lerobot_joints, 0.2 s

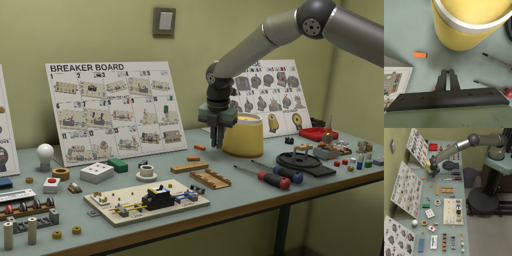R joints 12 65 -30 71 21 48 72, 591 -346 51, -7 -18 -98, -93 36 0, 8. Torso joints 582. Camera 601 1122 500, 5 -96 -27, -99 -7 9
{"j1.pos": 11.7, "j2.pos": 65.2, "j3.pos": -30.2, "j4.pos": 71.0, "j5.pos": 21.4, "j6.pos": 48.2, "j7.pos": 71.6, "grip.pos": 8, "t1.pos": 582.1}

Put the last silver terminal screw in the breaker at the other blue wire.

{"j1.pos": 11.2, "j2.pos": 64.5, "j3.pos": -29.8, "j4.pos": 71.7, "j5.pos": 20.9, "j6.pos": 47.7, "j7.pos": 70.2, "grip.pos": 6, "t1.pos": 582.3}
